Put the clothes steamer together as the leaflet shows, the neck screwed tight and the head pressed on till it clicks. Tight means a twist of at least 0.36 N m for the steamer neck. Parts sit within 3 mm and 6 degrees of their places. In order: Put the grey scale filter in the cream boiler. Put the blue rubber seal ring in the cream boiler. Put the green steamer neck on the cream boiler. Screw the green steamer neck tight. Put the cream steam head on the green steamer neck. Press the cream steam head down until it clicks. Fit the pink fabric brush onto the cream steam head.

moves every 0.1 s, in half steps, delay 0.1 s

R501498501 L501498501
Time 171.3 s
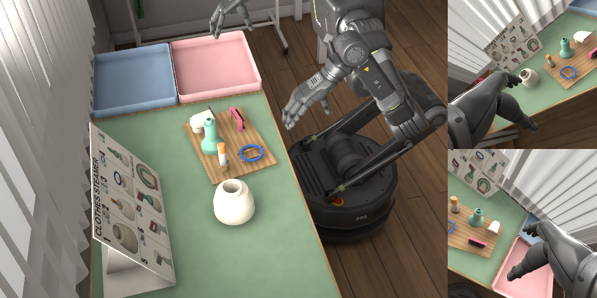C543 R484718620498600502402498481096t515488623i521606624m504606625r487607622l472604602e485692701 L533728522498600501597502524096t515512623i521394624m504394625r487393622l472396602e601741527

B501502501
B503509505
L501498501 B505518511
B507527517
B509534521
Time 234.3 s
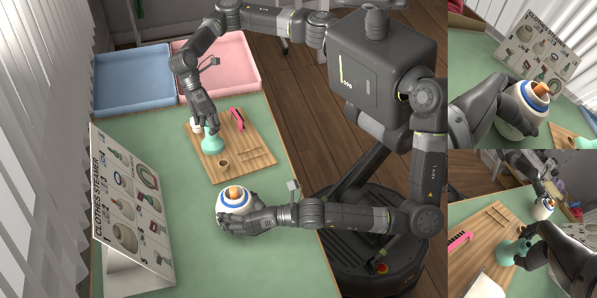C543 R463771568499600497544498410034t515524624i524573625m506572625r490541557l478541552e482722656 L479781492432524569571501570096t515519620i521402626m504400626r488398622l472403606e606788478

R503480500t501511498r500501499
Rt501507499i500496500m500497500
R503490500
Rt501508498i499495499m500496499
Rt501510498i499493499m500494499
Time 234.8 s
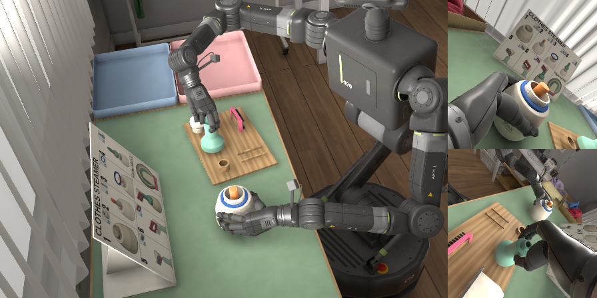C543 R463769568499600497544498410035t515523624i524573625m506572625r490543556l478542551e482721656 L479781492432524569571501570096t515519620i521402626m504400626r488398622l472403606e606788478

Rt501508499i499494499m500495499
R500496500t500507499i500495499m500496499l500500501
R501490499t500506499i500496499m500497499r500500501
R501484499t500505499i500497499m500498499r500500502l501499502
R503476497t500504500m500499500r500499503l501499502
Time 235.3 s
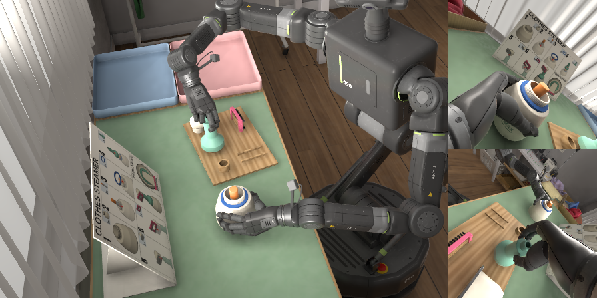C543 R462768568499600497544498410035t515522624i524572625m506571625r490543556l478542551e482721656 L479781492432524569571501570096t515519620i521402627m504400626r488398622l472403606e606788478

R501470499i499498500r500499503l501499503
R503464500t501506499i499497500e500484500
R503460500500498500500t501505499e499480496
R503454497500496500500t501504499i500497499r500500501
R503448494500492500500t500503499r500500502l500499501
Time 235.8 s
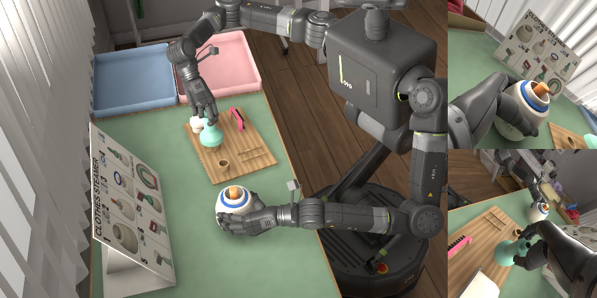C543 R462761569499600497544498410035t515522625i524573626m506572626r490542560l479540554e482718656 L479781492432524569571501570096t515519620i521402626m504400626r488398622l472403606e606788478

R503446492500492500500t500502500i500498500r500499502l500499502
R503442486500492500500t500504499
R505442479500490500500t501508499i499496500m500497499l501500500
R508442470500490500500t501507499i499497499m500498499r500501499l501501499
R514448462500490500500t500505499
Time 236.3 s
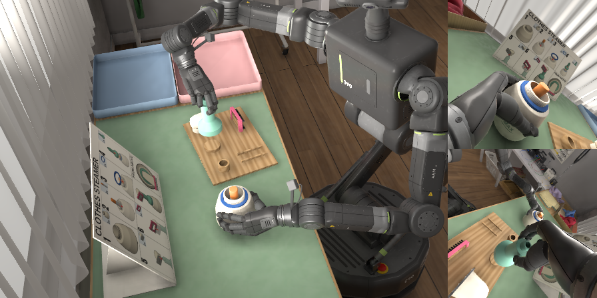C543 R463747566499600496550498414035t515522624i524572626m506572626r490541562l478539556e480714651 L479781492432524569571501570096t515519620i521402626m504400626r488398622l472403606e606788478

R518452452500488500500t500503499r500500499e484474452
R521462444500488500500m500499500e484474446
R521468435501488501500t500507499m500498500
R520472431500488500500t501512498i500495499m500496499r500500499l500500499
R517476428500488500500t501514497i500493499m500494498r500501497l500500498
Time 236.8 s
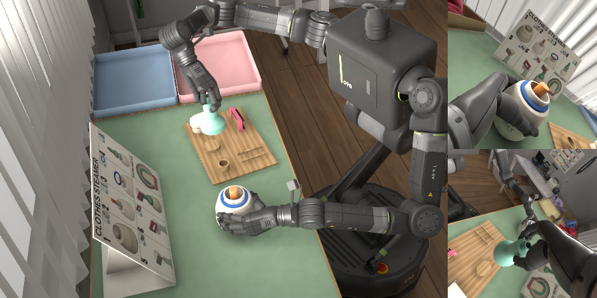C543 R467737554499600497559498419035t515522624i523572625m506572625r490541561l479540555e476709638 L479781492432524569571501570096t515519620i521402627m504400626r488398622l472403606e606788478

R517482428500488500500
R520484428499488501500t500510498i499494499m500495498r500501497l500501498e495484431
R520486426499488501500t500508499i499495499m500496499l500501498e498484425
R522486424499488501500t500507499i499496499m500497499e501484419
R520490426500488500500t501506499
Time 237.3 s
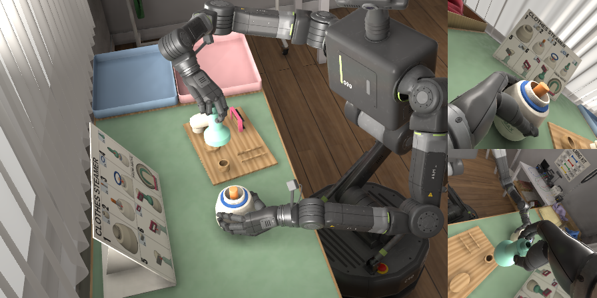C543 R471733536499600496567498426034t515523624i524572625m506571625r490542557l478541552e474705620 L479781492432524569571501570096t515519620i521402626m504400626r488398622l472403606e606788478

R522492427500488500500t501505499i500497500m500498500r500500501l500500501
R522494427500488500500r500500502l501499502
R521494430499488501500t500505499m500499500
R520496431499488501500t500504499r500499502l501499502
R519500433500490500500t500503499i499498499r500499502e526492420
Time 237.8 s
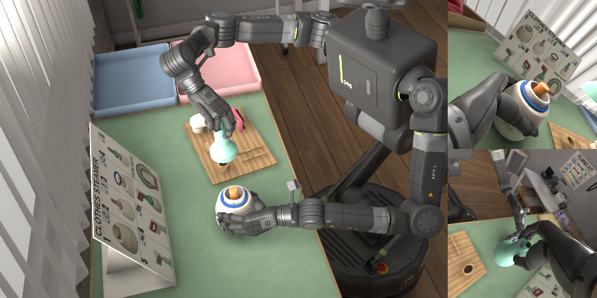C543 R475731519500600497574498433035t516522624i524572626m506572626r490542558l479541553e477704599 L479781492432524569572501570096t515519620i521402627m504400626r488398622l472403606e606788478

R517502434500490500500t500503500r500499502l500500502
R516504441499490501500t500504500r500500502l500500502
R515508447499490501500t501509499i499496500m500497499l500500501
R512516455499492501500t501512498i499495500m500496499r499501498l500500498
R509522463500492500500t501509498
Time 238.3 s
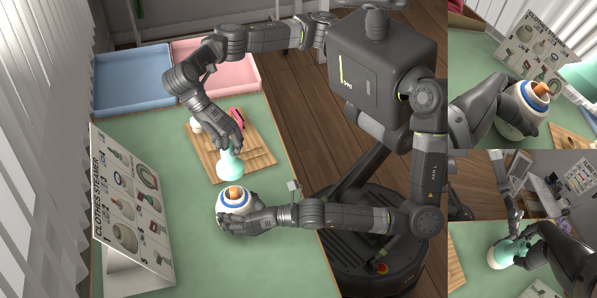C543 R480732502501600496580498440036t515522625i524572625m506572625r490541561l479540556e484703579 L479781492432524569572501570096t515519620i521402627m504400626r488398622l472403606e606788478

R506530475t500506499i500496499m500497499
R505532485t500504499r500500499l500501499
R502532496500500503500t500503499i500497499m500498499l501500500
R500526500r500500501l501500501
R501522501t500503500i500498500m500499500r500499502l501499502
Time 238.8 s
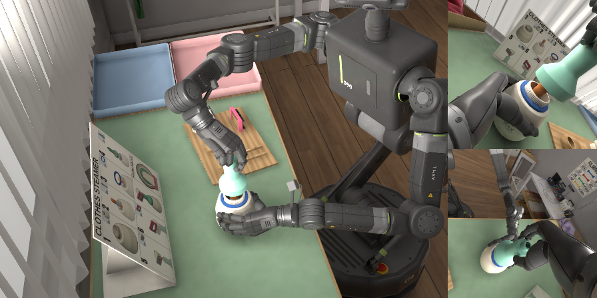C543 R481740494500600497583498444035t515522624i524572625m506571625r490542559l478541553e488707572 L479781492432524569572501570096t515519620i521402627m504400626r488398622l472403606e606788478

R501514501t500507499i500497500m500498500
R501508501t501511498i499495499m500496499r500500499l500500499
Rt501509498i499496499m500496499r500501498
Rt501506499m500497499
Rt500505499m500498499
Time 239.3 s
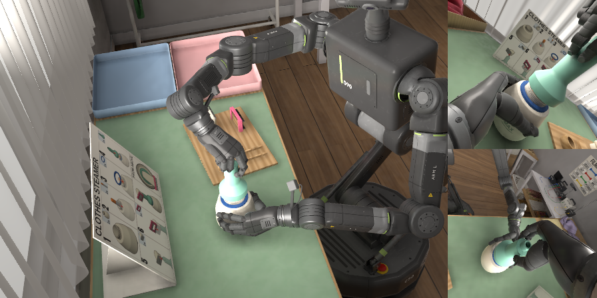C543 R481744494500600497583498444034t515523624i524572625m506571625r490541560l478540554e487709572 L479781492432524569572501570096t515519620i521402627m504400626r488398622l472403606e606788478

Rt500504500i500497500
Rr500500501l500500501
Rt500507499
R500498503t500505499
Rt500504499r500500501l501500501
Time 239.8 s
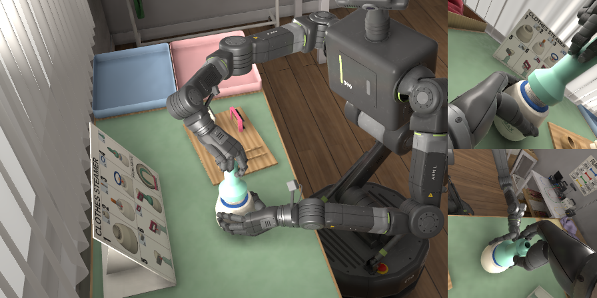C543 R481744494500600497583498444035t515522625i524572626m506571625r490542560l478540554e487709572 L479781492432524569572501570096t515519620i521402627m504400626r488398622l472403606e606788478

R501498504m500498500
Rt500503499i499498499m500499500r500499502l501500502
Rr500499502
Rt500503500r500499502l500499502
Rt501507499i500497499m500498499
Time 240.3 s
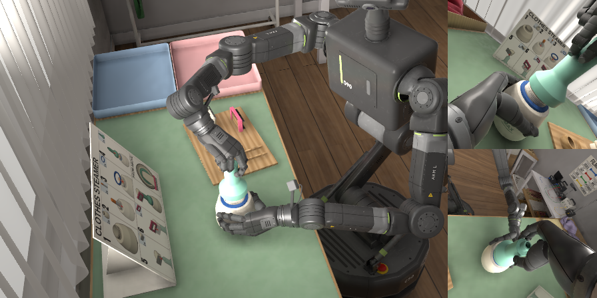C543 R481744495500600497583498444036t515522624i524572625m506572625r490541562l479540556e487709573 L479781492432524569572501570096t515519620i521402627m504400626r488398622l472403606e606788478

R500498500t501511498i500495499m500496499r500500499l500500499
R501500499501500499500t501512498m500495499r500500497l501501498
R503500497t501511498i499494500
R503500497t501509499i499495500m500496499r500500497l500501498
R501500499t500507499r500501497l500500498
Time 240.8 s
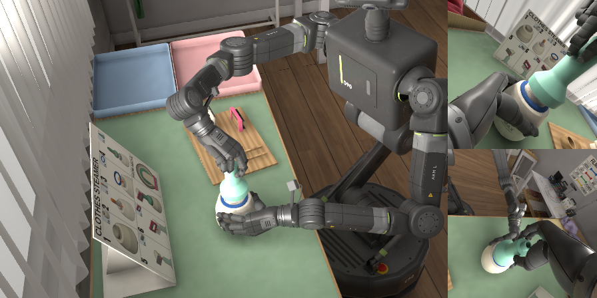C543 R481745494500600497583498444034t516523624i524572625m506571625r490541561l479540555e488710571 L479781492432524569572501570096t515519620i521402627m504400626r488398622l472403606e606788478

R501502501t500505499i499496499m500497499l500500498
R503502503t500504499i500497499m500498499r500501500
R501502504t500504499r500500502l500500501
R500504503t500503500i500498500m500499500r500500503l500500502
R500506503l500499503
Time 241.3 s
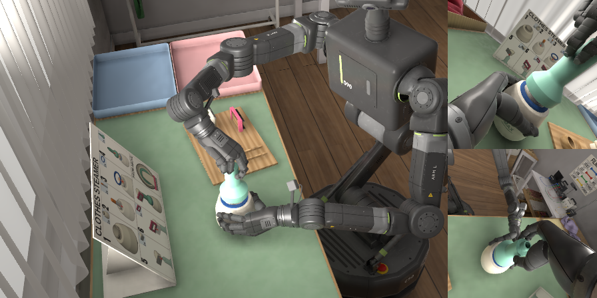C543 R481746494500600497583498444035t515522624i524572625m506571625r490541559l479540553e488710571 L479781492432524569572501570096t515519620i521402627m504400626r488398622l472403606e606788478

R501504501t501504500r500500502
R501502501
R501504501t500503499r500499501
Rr500499501l501500501
R500504503t500502499r500500502
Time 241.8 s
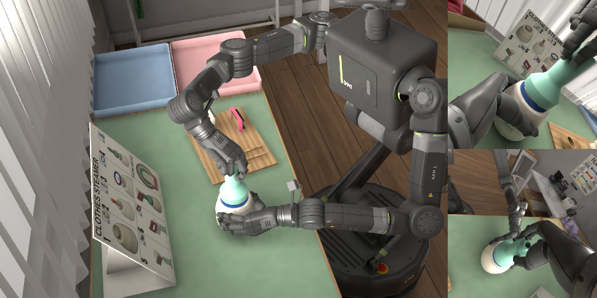C543 R481747494500600497583498444035t516522625i524572626m506572625r490541562l478539556e487711571 L479781492432524569572501570096t515519620i521402627m504400626r488398622l472403606e606788478

Rl500500501
Rt500503500l500500501
Rt500505499
Rt500507499i499497499m500498499r499500498l500500499
R500500503503506500500t500506499l500501498e498494504
R500502503501516501500t500505499e487492521
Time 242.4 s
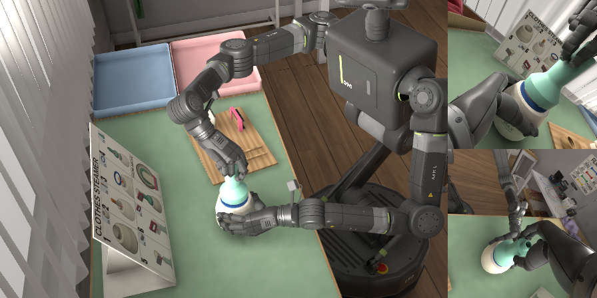C543 R481748494501600497583498444035t515522624i524572626m506571625r490541563l478539557e487711571 L479781492432524569572501570096t515519620i521402627m504400626r488398622l472403606e606788478

R500500503500526500500t501508499i500496500m500497500r500500498l501501498
R500500503499530499500t502511498i499494499m500496499r500501497l501501498
R500502503499532499500t503512498m500495499l500501498
R501500501500532500500t503509499i499495499m500496499r500501497l500500498
R499500501500534500500t503507499i499496499m500497499l500500498
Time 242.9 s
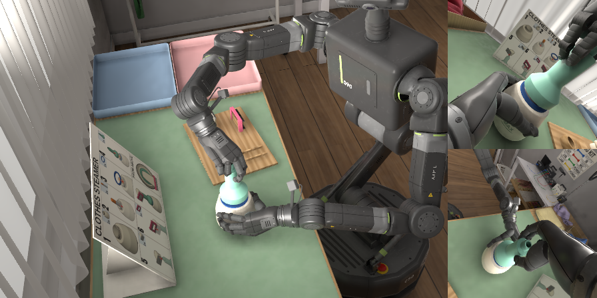C543 R481748494500600498567498426034t514523624i524572625m506571625r490542559l478541554e483710579 L479781492432524569572501570096t515519620i521402627m504400626r488398622l472403606e606788478

R499500501499534501500t503506499m500498499
R500500503499534501500t502504500i499497500m500498500r500500501l501500501e486488535
R501500501500536500500m500499500r500500502
R501500501500536500500t501506499m500498500
R503502503500538500500t501505499e494478531
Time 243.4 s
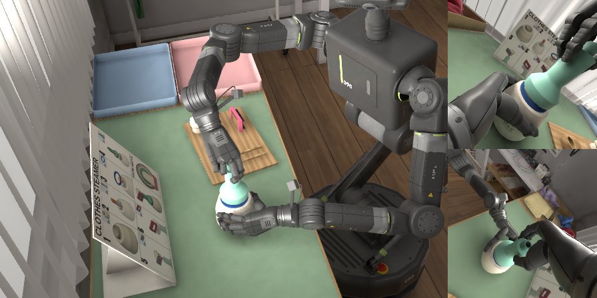C543 R481748493499600498542498409035t515522625i524572626m506571625r490542559l479541554e479707588 L479781492432524569572501570096t515519620i521402627m504400626r488398622l472403606e606788478

R501502504499538501500t502504499r500499501l500499501
R501500504499538501500i500497499r500499502l500499502
R500500503500538500500t502503500m500499500
R500500503500540500500t502502500r500500502l500500502
R500498503500540500500t502504500e508462512
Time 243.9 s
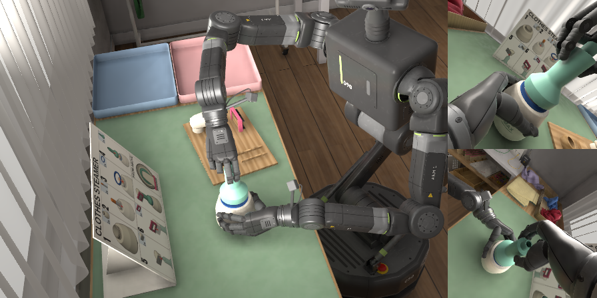C543 R481748493498600498510498401035t514522624i524573625m506572626r490541561l478540556e478702594 L479781492432524569572501570096t515519620i521402627m504400626r488398622l472403606e606789478

R501498501499540501500m500498499
R501498501499540501500l501500500
R501498501500542500500
R500498503500542500500t502503500e521454491
R500498503500542500500i499498500m500499500
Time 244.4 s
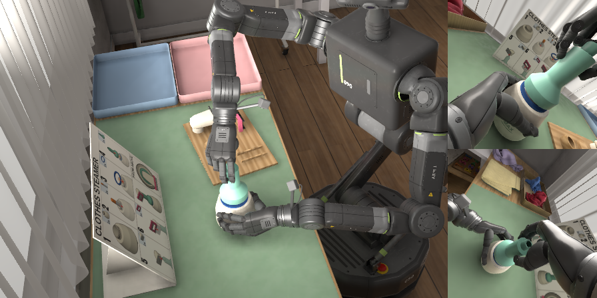C543 R481748492497600499475498403035t515522625i524572625m506572625r490541562l479540556e481692596 L479781492432524569572501570096t515519620i521402627m504400626r488398622l472403606e606788478

R500498503500542500500t501502500r500500501l500500501
R500498503500542500500
R501498501501542501500
R501498501501542501500r500499501
R501498501500542500500l500499501e515490478
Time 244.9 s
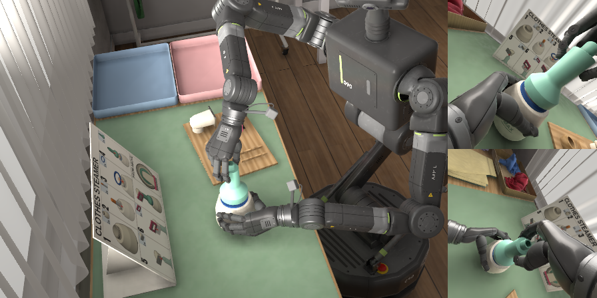C543 R480748492497600500441498419035t514522625i524573626m506571625r490541563l479540557e487682592 L479781492432524569572501570096t515519620i521402627m504400626r488398622l472403606e606788478

R501498501500542500500
R503498500500542500500
R503498500500540500500e511504471
R503498500500540500500r500500501e505514470
R501498501500542500500
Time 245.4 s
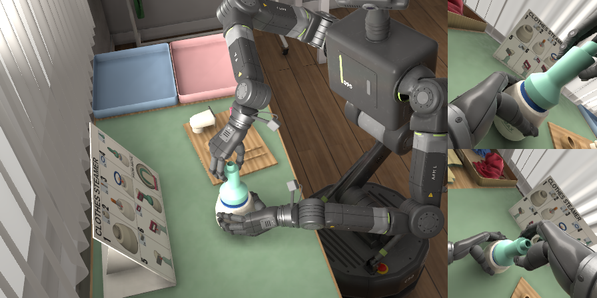C543 R479748492497600501417498445035t514522625i524573626m506571625r490540564l478539558e491680586 L479781492432524569572501570096t515519620i521402626m504400626r488398622l472403606e606788478

R501498501500540500500
R500498500500540500500
R500498500500540500500
R501498501500540500500t502502499
R501498501500538500500
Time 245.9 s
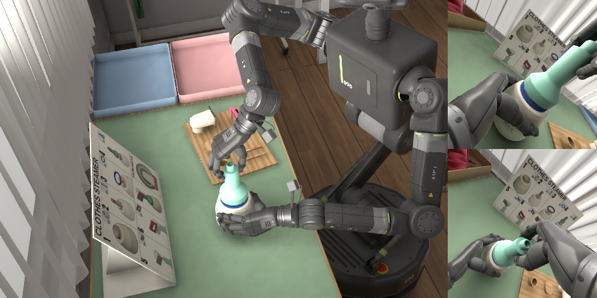C543 R479748492498600502402498478036t514521625i524572626m506571625r490540565l478539558e494681579 L479781491432524569572501570096t516519620i521401626m504400626r488398622l472403606e606788478

R501498501501536501500
R503498500501536501500e515516466
R501498501500538500500t503507499i500498499m500498499r500500499e506528466
R499500501500536500500t503509499i500497499m500497499r500500497l501501498e499536473
R499498501500534500500t503510499e499536476
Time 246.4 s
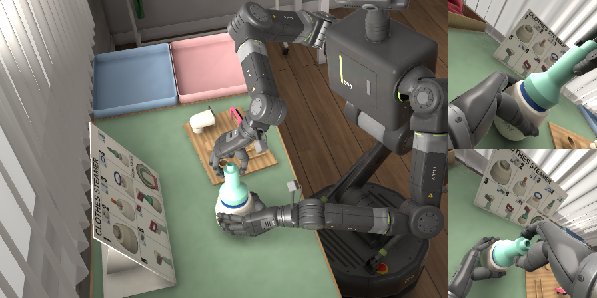C543 R478748493498600503401498511035t514521624i524572625m506570625r490540565l478539558e498684571 L479781491432524569572501570096t516519620i521401626m504400626r488398622l472403606e606788478

R499500501500534500500t504511499i499496500m500498500r500500497l501501497
R499500501500534500500t504509499m500499500r500500497e503536475
R499500501499534501500t505506499i499497500l500500498
R499500501500534500500t504505499m500501500r500501498l500501498e506540475
R499500501500532500500t504504499i500498499r500501499l500500499e508538473
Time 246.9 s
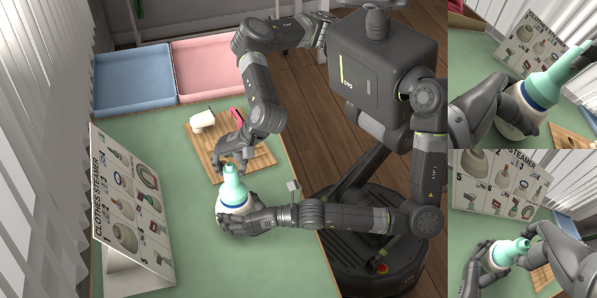C543 R478748493499600503408498539034t513522624i523572626m506569625r490540560l479540554e499692565 L479781491432524569572501570096t517518620i521401626m504399626r488398622l472403606e606788478

R497500503500530500500r500501501l500500501e506538478
R497500503500522500500t503503500m500501500r500500502l500499502
R497500503500512500500t503504500r500500503l500499502
Rt504508499m500499500r500500501
Rt505510499i499497500m500498500r499501499l500501499 Lt496485503i500513502m500508500
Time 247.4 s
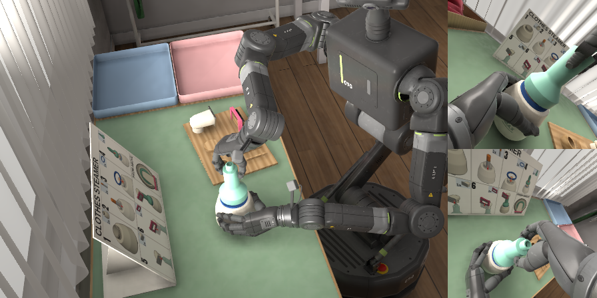C543 R478748493500600503417498556035t513521624i524571625m506570625r490541561l479540556e501699560 L479781492432524569572501570096t517518620i521401626m504399626r488398622l472403606e606788478

Rt505509499r499501498
Rt503506499i500498500m500499500r500500498
Rt501502500i500499500m500500499r501499501l500499500
Rt500499500i500500499m500501500l500499501
Rt500499500i500502500m500502500
Rt501498500i500503500m500503501
Rt501498500i500503500m500503500
Rt501495500i500506500m500507500r500500501l500500501
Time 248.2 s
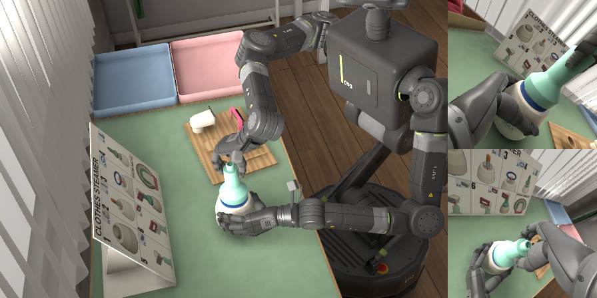C543 R478748493500600503417498556039t512519625i524573625m506571625r491541562l478540556e501699560 L479781492432524569572501570096t516518620i522403627m505399626r488398622l472403606e606788478

Rt502491499i500508500m500510500r499500502l500500502 Li499511502m499509501r500508502l500497498
Rt502493499l501499502
Rt501497500m500505500r500500502l501499502
Rr500500502l501500502 Lr500507501
Rr500500502
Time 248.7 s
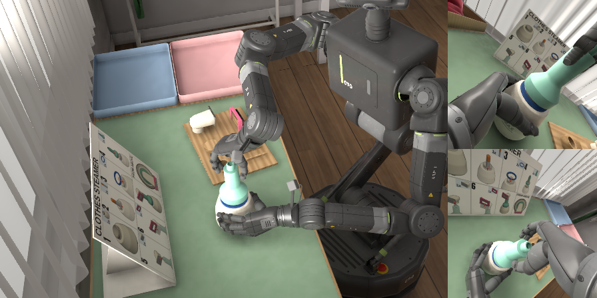C543 R478748493500600503417498556057t515511624i524582625m506582625r490540564l479539558e501699560 L479781492432524569571501570096t516518620i522402627m505399627r488398622l473403606e606788478

R501498501500498500500
R501498501500488500500 Lt498485503l499498499
R500500503500476500500
R500500503500460500500e467508532
R500498503500448500500
R499498501500434500500
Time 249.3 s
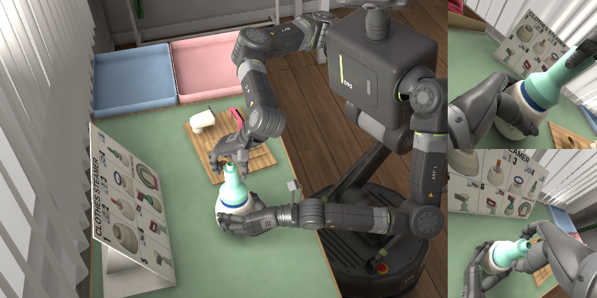C543 R478749493499600503409498542057t515511624i524582625m506582625r490541566l479539559e497699563 L479781492432524569571501570096t516518620i522402627m505399627r488397622l473403606e606788478

R499494501499424501500
R501496501499412499500 Li499511502m499509500l499499500
R501498501499406499500
R500498503500400500500e454510582
R500498503500394500500
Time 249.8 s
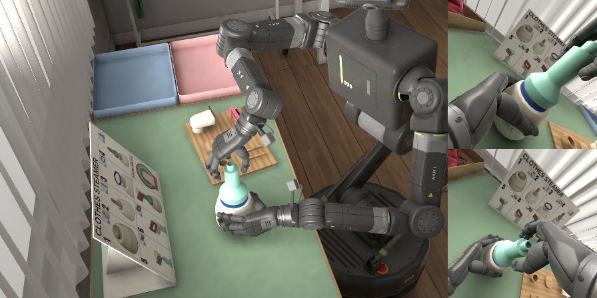C543 R479748492498600502403498474057t515511624i524582625m506582625r490541566l479539559e485700579 L479781492432524569571501570096t516518620i522402626m504399626r488397622l472403606e606788478

R500498503499394499500
R499500501499394499500e470538559
R499498501499398499500
R500498500499404499500
R500498500499404499500
